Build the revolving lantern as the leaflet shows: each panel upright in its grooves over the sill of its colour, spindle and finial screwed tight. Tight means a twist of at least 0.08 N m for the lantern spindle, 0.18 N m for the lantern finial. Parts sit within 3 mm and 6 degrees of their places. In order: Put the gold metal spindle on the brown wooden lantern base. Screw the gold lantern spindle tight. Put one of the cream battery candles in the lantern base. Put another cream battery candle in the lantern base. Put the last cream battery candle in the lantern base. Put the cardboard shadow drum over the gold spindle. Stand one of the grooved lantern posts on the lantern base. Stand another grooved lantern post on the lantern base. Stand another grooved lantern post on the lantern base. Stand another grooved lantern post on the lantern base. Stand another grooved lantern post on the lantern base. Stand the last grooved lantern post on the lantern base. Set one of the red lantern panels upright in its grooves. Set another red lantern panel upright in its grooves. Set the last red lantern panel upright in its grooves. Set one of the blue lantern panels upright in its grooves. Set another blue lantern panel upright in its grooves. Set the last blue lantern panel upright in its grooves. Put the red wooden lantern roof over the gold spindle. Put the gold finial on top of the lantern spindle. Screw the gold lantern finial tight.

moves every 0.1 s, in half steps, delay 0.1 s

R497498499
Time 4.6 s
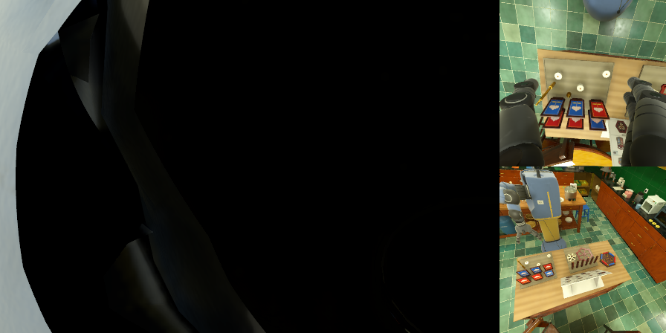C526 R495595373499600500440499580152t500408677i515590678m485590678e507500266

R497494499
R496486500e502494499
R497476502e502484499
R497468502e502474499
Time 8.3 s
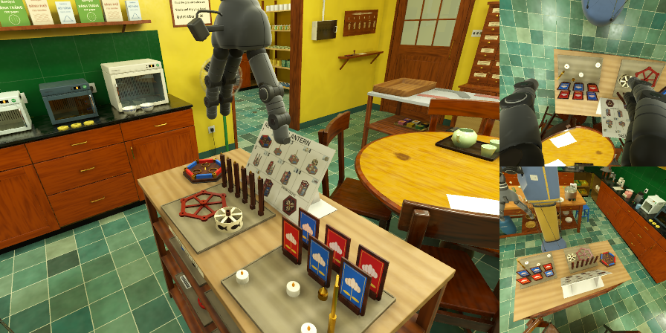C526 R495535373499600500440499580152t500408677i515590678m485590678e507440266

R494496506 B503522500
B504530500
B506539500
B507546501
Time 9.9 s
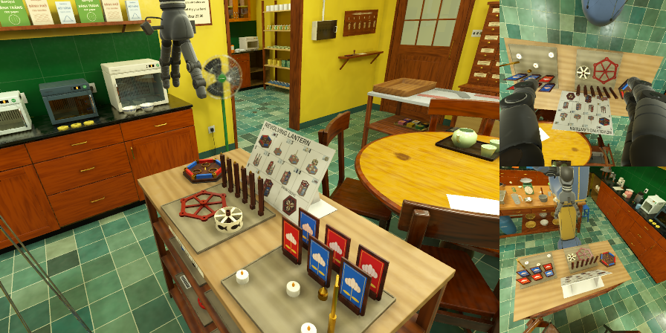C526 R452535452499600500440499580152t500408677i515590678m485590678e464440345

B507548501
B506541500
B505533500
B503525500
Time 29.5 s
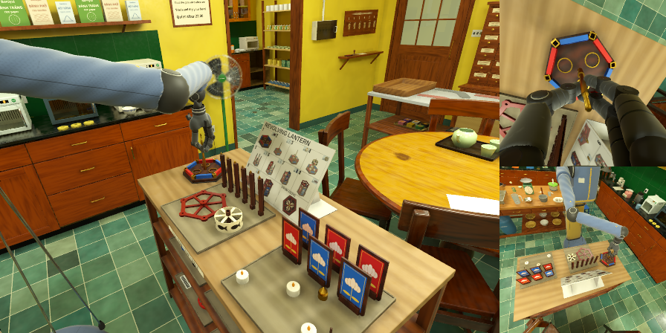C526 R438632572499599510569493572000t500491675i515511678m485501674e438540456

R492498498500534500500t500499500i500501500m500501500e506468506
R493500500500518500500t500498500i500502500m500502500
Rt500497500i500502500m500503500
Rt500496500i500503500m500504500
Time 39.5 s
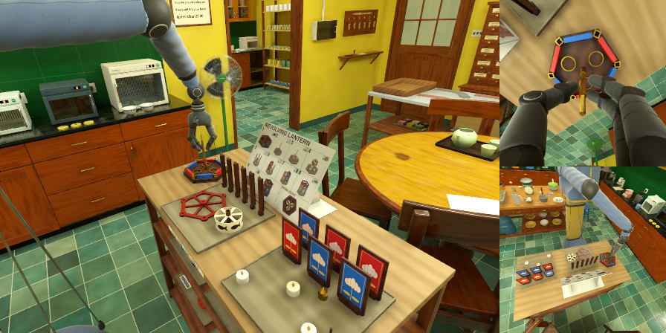C526 R436632576500600499400500506016t500480677i515519678m485518678e428491480

R490496499498400501500e475468523
R492496498498400501500e471466525
R489498498500400500500
R493496497500398500500
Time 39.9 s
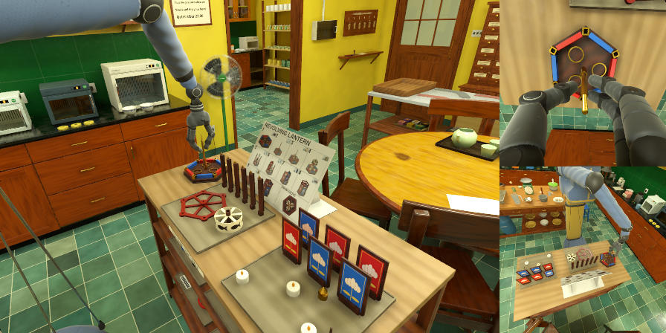C526 R435632576500600499423500437016t500480677i515519678m485518678e423482485

R492496495498400501500
R494496494498402501500
R494496494500404500500e489494509
R496498493500404500500e503506498
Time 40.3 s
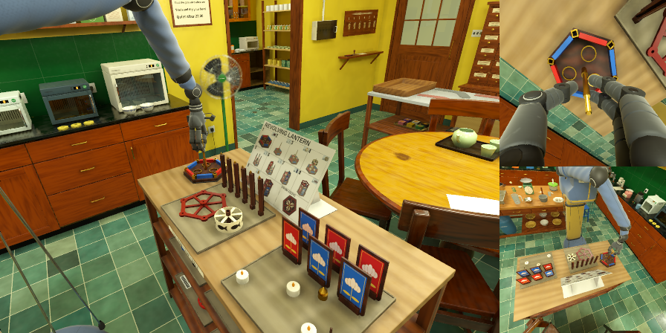C526 R434632575501600499485499401016t500480677i515519678m485518678e417474489

R497498492498404501500e505510497
R500496493498404501500e503510501
R500498493498406501500t500502500i500498500m500499500e503508498
R500498493498414501500t500505500i500495500m500495500e508514495
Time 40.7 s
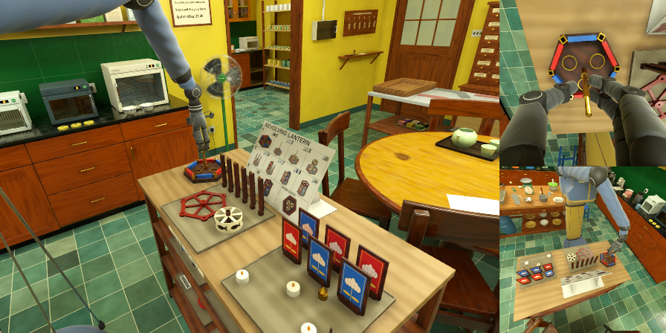C526 R434632573500600499546499411016t500480677i515519678m485518678e417473488

R498498494500426500500t500505500i500495500e516524492
R500496496500446500500t500505500i500495500m500495500e516526492
R499498498500462500500t500505500i500495500m500495500e515528493
R497500499500486500500t500505500i500499500m500495500
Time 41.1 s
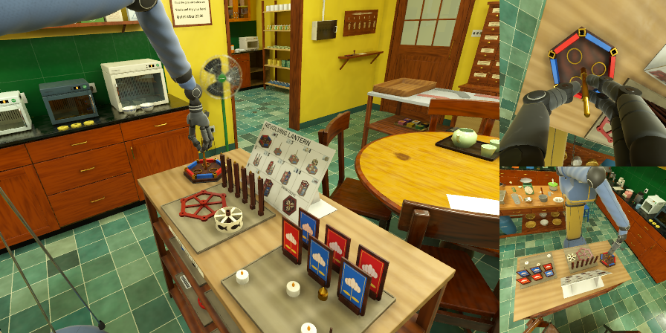C526 R435632572500600500587500451006t500486677i515514678m485513678e420474486

R496498500500510500500t500505500m500495500
R494498502500534500500t500502499i500497499m500499500e499518506
R493498504500554500500t500508495i500490496m500495497
R493498504499574498500t500515492i500484494m500490495
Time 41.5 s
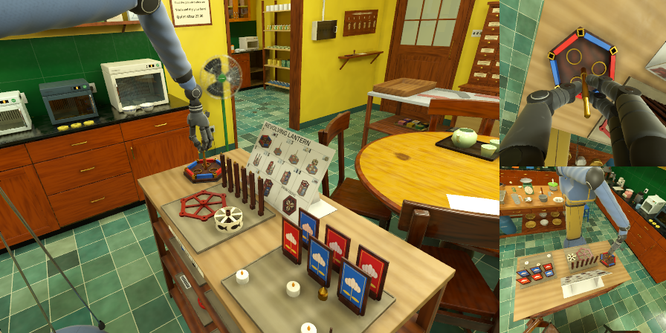C526 R434632573500600500580500440000t500489677i515514679m485509678e422477484

R493498504502590499500t500518490i500481491m500487493
R493498504502598499500i500481492m500490495
R495496503500600500500
R494496506500600500500t500516492
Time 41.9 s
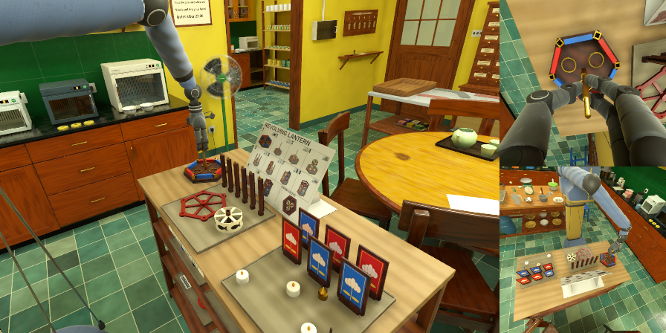C526 R434632574500600500527500404000t500492675i515513678m485503674e427484481

R494498506501602497500
R496496505501602497500
R497498507502600499500
R499498506502600499500
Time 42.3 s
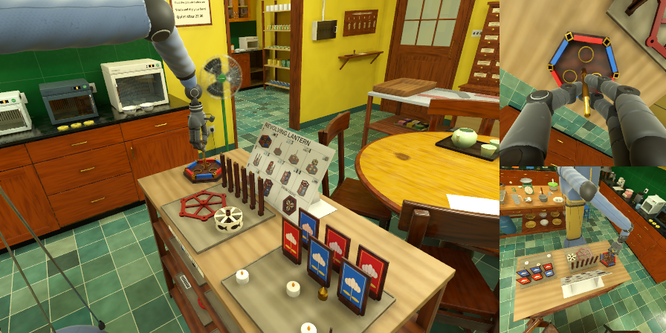C526 R435632575501600499454500411000t500491675i515512678m485502674e430494478

R499496506502602499500e501546497
R500498504502600499500
R500498504502600499500
R501498502502600499500
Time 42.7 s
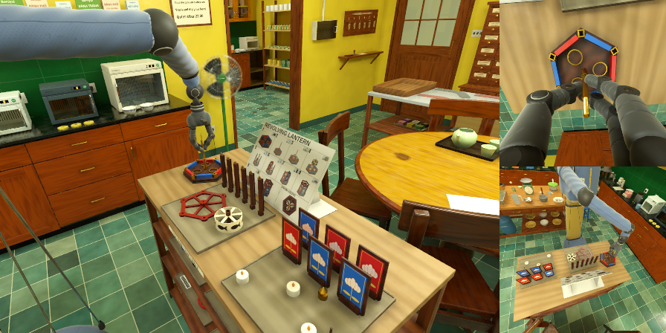C526 R436632576500600499406500465000t500491675i515512678m485502674e432503476

R501498502502602499500
R500498500502602499500
R500498500502602499500e498536494
R502498499501602497500
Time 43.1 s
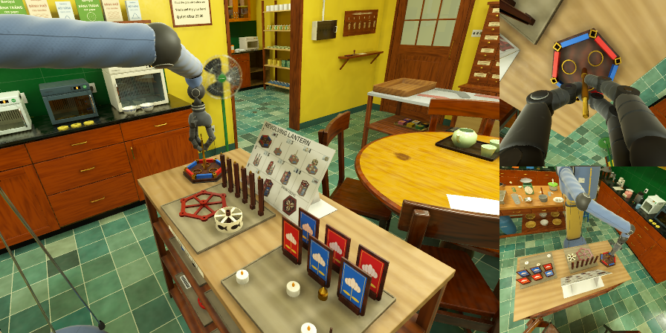C526 R437632575500600499407500538000t500491675i515512678m485502674e433512473

R501498497501600497500
R501498497501600497500
R500498496501602497500
R500498496502602496500e498532494
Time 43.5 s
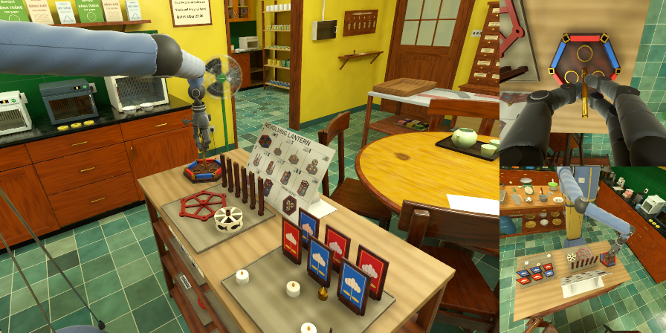C526 R438632574500600499457501590000t500491675i515512678m485502674e434518471

R498498497502602496500
R497498495502600499500
R497498495502602499500
R497498495501600497500e496522498
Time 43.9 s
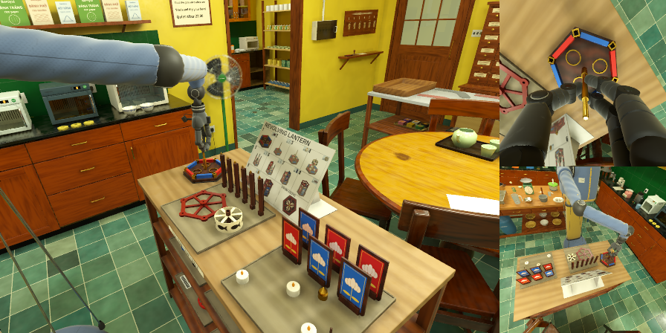C526 R437632573500600500529500596000t500491675i515512678m485502674e435525468

R495498496501598497500t500516492i500481491
R495498496501588497500e496506505
R495498496501576497500i500482492e499478510
R498498497499558498500t500507497i500491497m500497499e500460512
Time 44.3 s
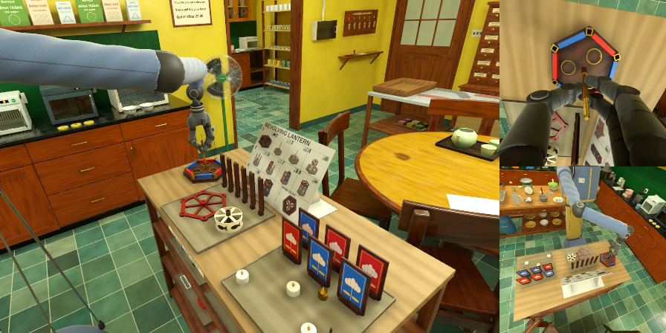C526 R436632572500600500583500556000t500491675i515512678m485502674e435528466

R498498497500542500500t500499500i500500501m500501500e500466512
R500498496500524500500t500498500i500502500m500502500
R501498497499510498500t500497500i500503500m500503500
Rt500497500i500503499m500504500
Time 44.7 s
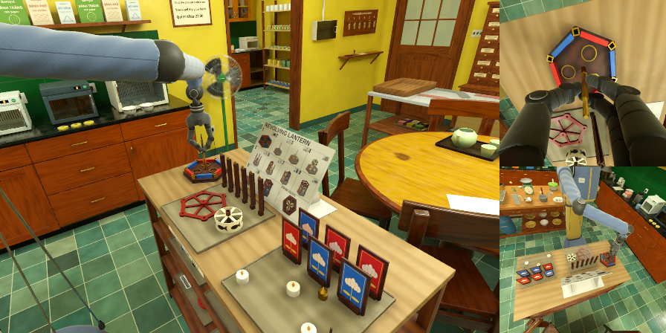C526 R436632572500600500594500533000t500489676i515514679m485503674e436522467

Rt500493500i500506499m500509501
R496498500500500500500t500493500i500505499m500511502
Rt500495501i500502500m500510503
hold
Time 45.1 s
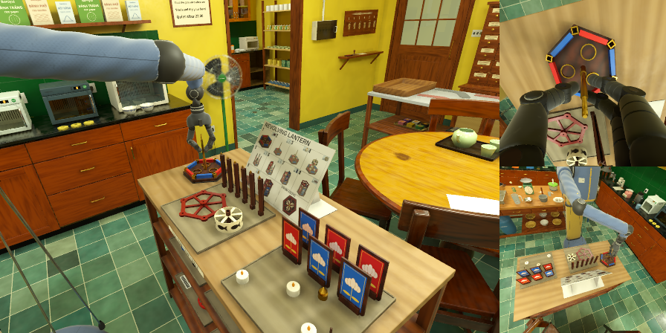C526 R436632572500600499595500532012t500482676i515519678m485513676e436522467

R494496502t500499501m500504502
hold
hold
hold
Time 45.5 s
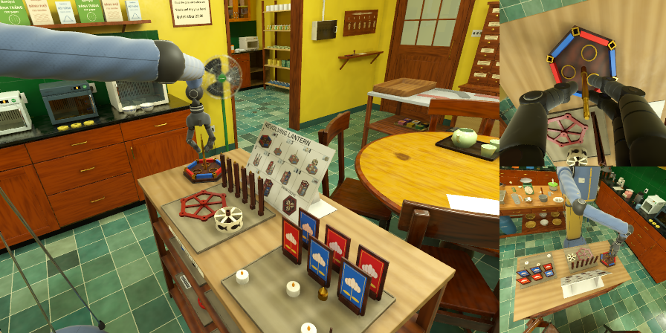C526 R436632572500600499595500532015t500480677i515519678m485518678e436522468

R497498499500488500500e496484509
R498498501500476500500
R501496502500458500500
R501498502500442500500e496482512
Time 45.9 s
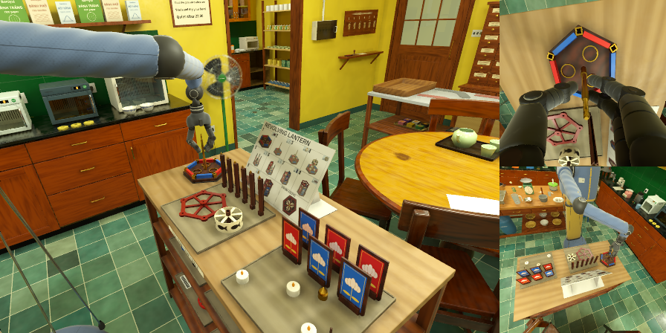C526 R436632572500600499590500544015t500480677i515519678m485518678e436519468

R505496504500424500500
R503496505498408501500
R502496506498402501500e489470516
R501496509500400500500
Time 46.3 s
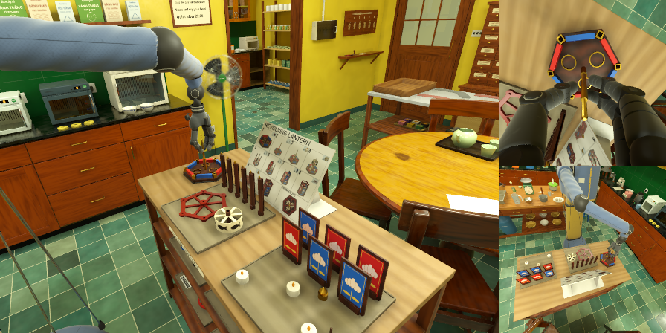C526 R437633573501600499549500587015t500480677i515519678m485518678e436514470

R500496507498400501500
R497496507498400501500e484470524
R495496508499400503500
R498496508498400501500
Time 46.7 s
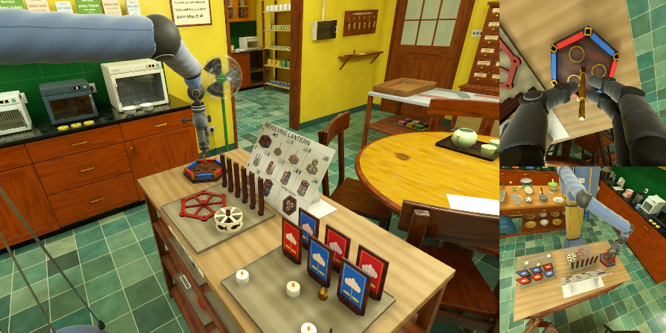C526 R437632575500600500478500597015t500480677i515519678m485518678e434506473

R495498508500400500500e482468523
R493496507500402500500e481462526
R493496504498402501500e479468527
R492496505498400501500e478468528
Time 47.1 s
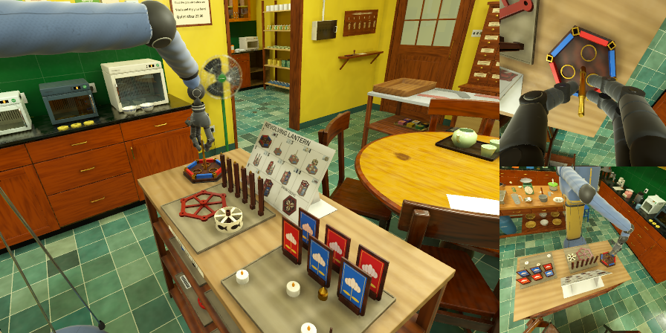C526 R437632576500600500418500557015t500480677i515519678m485518678e431498477

R490496504500400500500e476466525
R490496504500400500500
R488498500500400500500
R490496499500400500500
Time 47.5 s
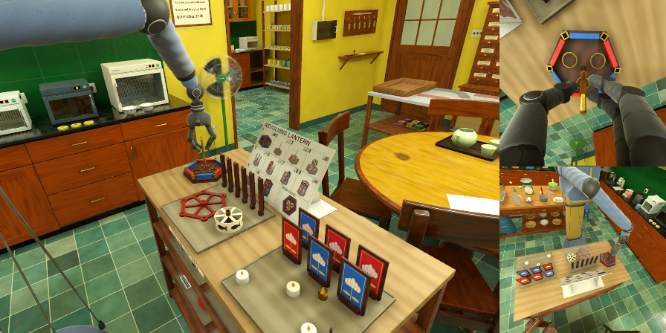C526 R436633577500600500400500496015t500480677i515519678m485518678e427489482

R492496498500402500500e473468524
R491498496498400501500
R493494497500400500500
R492496495500400500500e467468526
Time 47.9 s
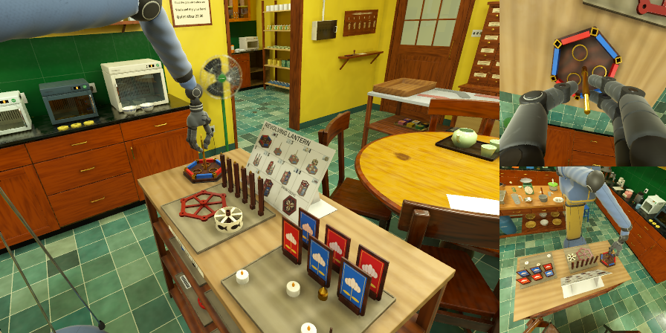C526 R434633576500600500436500423015t500480677i515519678m485518678e422480486

R494496494500402500500e472476523
R493496493500402500500e489492509
R497498492499402498500e501508502
R498498494497404499500e502510499
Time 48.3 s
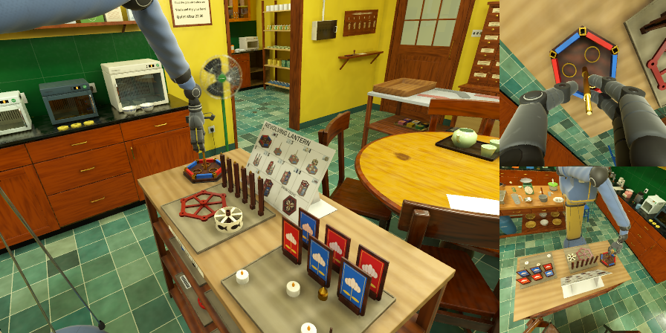C526 R433632575500600500504500400016t500480677i515519678m485518678e417473489

R498498494498406501500e502508499
R500496493498406501500t500503500i500497500m500497500e505508497
R500496493500416500500t500505500i500495500m500495500e510512494
R500498496500428500500t500505500i500495500m500495500e515524493
